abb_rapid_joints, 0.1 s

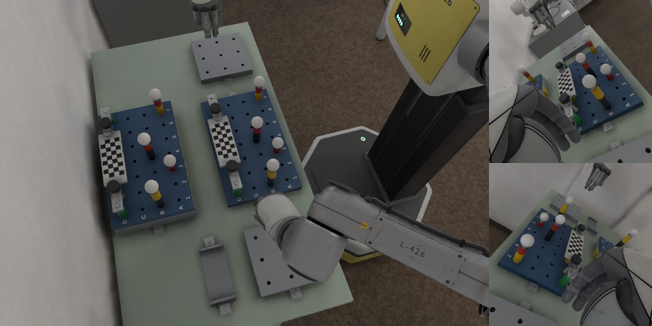R joints 50 83 -53 120 111 -54 -40, 527 -298 168, 0 0 -100, 17 99 0, 41, tips 14 22 134, 25 80 136, 6 79 136, -11 44 71. L joints 62 87 -68 122 115 -48 -42, 523 298 170, 1 0 -100, -17 98 0, 32, tips 15 -26 134, 26 -75 136, 7 -75 136, -11 -44 71. Torso joints 729. Base. Camera 656 526 946, -12 -44 -89, -96 26 0
T_ROB_R: MoveAbsJ [50.3,83.3,-52.7,120.2,111.4,-54.2,-40.4], vmax, fine, tool0;
T_ROB_R: g_MoveTo 41.5;
T_ROB_R: Set_thumb [13.9,21.9,134.1];
T_ROB_R: Set_index [25.4,79.6,135.8];
T_ROB_R: Set_middle [6.5,79.5,135.8];
T_ROB_R: Set_ring [-10.5,43.8,71.3];
T_ROB_L: MoveAbsJ [62.3,86.6,-68.0,121.6,114.9,-47.7,-42.4], vmax, fine, tool0;
T_ROB_L: g_MoveTo 32.0;
T_ROB_L: Set_thumb [14.6,-26.5,134.4];
T_ROB_L: Set_index [25.9,-74.6,135.8];
T_ROB_L: Set_middle [7.2,-74.7,135.6];
T_ROB_L: Set_ring [-10.6,-43.5,70.9];
Set_torso [729.2];
Set_base [0.0,0.0,0.0];

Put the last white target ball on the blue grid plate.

Stop;
